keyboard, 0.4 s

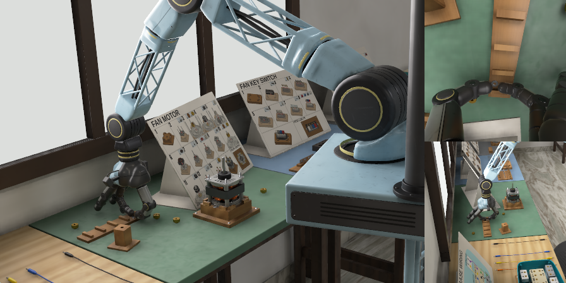R -265 714 1680, 0 100 0, -78 0 63, 10, tips 0 -18 157, 30 125 157, 0 15 159, -30 125 157. Base. Camera 1524, -2 29 96, 100 6 0

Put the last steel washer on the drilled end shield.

> x10 thumb 0 4 1 middle 0 -5 0
